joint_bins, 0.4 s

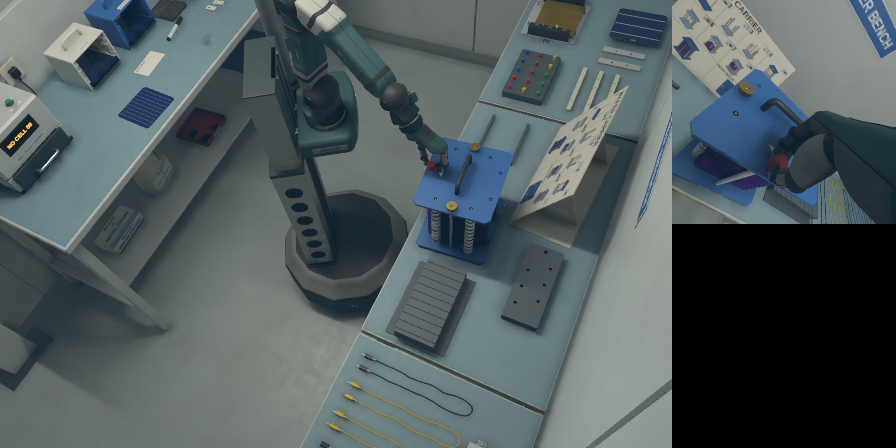R joints 47 -7 133 16 -10, 353 -298 274, -6 -9 -99, 78 -62 0, 17, tips 15 29 124, 23 61 125, 7 61 125. Torso joints 636. Base. Camera 226 -1247 1564, -10 52 -85, 99 -6 -16

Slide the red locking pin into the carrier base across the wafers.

128 129 128 127 128 4 128 128 128 128 128 128 128 128 128 128 128 128 128
